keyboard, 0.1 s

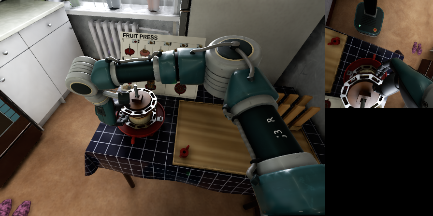R -133 435 354, 35 66 67, -30 75 -58, 26, tips 15 26 124, 23 67 125, 6 67 125, -10 41 65, -22 39 59. Base. Camera 599, 0 76 65, 100 0 0

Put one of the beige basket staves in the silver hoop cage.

> r1 x1 thumb 0 1 0 index 0 -1 0 middle 0 -1 0 ring 0 -1 1
